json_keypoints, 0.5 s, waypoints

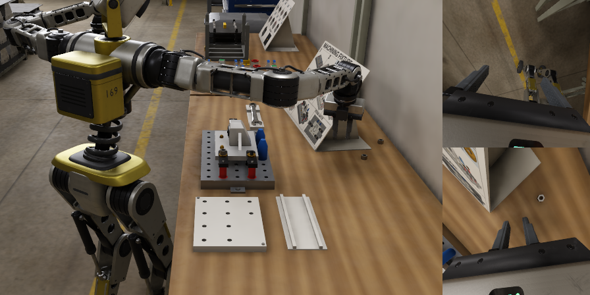R 389 -583 89, 23 5 -97, 19 -98 -1, 27. L 322 322 182, 0 0 -100, 0 -100 0, 110. Base. Camera -1047 -1031 690, 78 48 -41, 53 -85 2
{"right": {"points": [361.7, -589.1, 205.8, 384.8, -559.5, 89.4, 393.8, -605.9, 89.0]}, "left": {"points": [322.0, 321.5, 301.7, 322.1, 256.5, 181.6, 322.0, 386.5, 181.7]}, "base": [0.0, 0.0, 0.000]}

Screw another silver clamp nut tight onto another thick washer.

{"right": {"points": [404.1, -667.2, 171.8, 425.9, -625.7, 58.9, 450.7, -665.8, 58.7]}, "left": {"points": [322.4, 321.3, 301.5, 322.3, 256.5, 181.4, 322.3, 386.5, 181.6]}, "base": [-0.1, 0.0, 0.000]}
